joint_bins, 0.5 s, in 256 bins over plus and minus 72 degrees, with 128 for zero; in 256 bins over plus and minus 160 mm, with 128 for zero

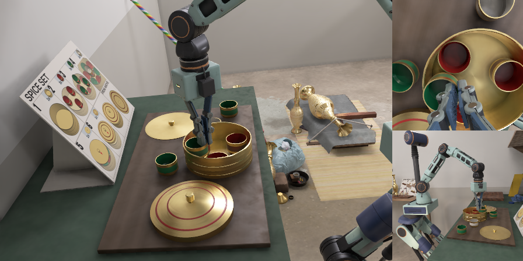R joints -12 34 -40 96 25 60 26, 516 -150 88, 0 0 -100, -89 -46 0, 4. Torso joints 259. Camera 529 645 567, 0 -87 -50, -99 7 -12

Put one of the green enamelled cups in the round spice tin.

128 133 128 131 133 122 124 0 128
